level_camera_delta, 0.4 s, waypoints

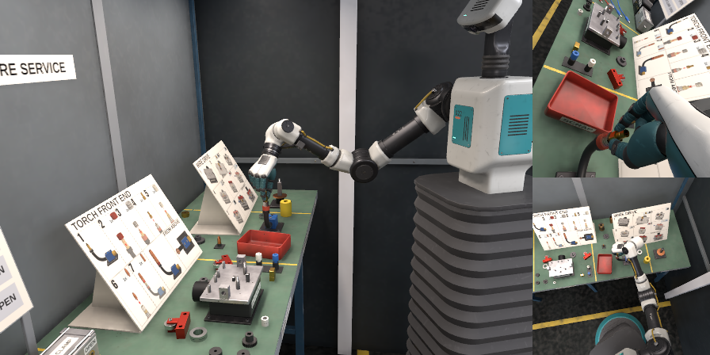R -20 446 1357, -3 100 -1, -53 -3 -85, 2, tips 15 34 124, 16 58 125, 7 45 63, -10 42 56, -22 42 51. Base. Camera 600, -1 27 96, 100 4 0

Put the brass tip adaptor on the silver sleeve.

R499501500501587500498t503514495i503486495m500499501r501500501l501499501 B500500501
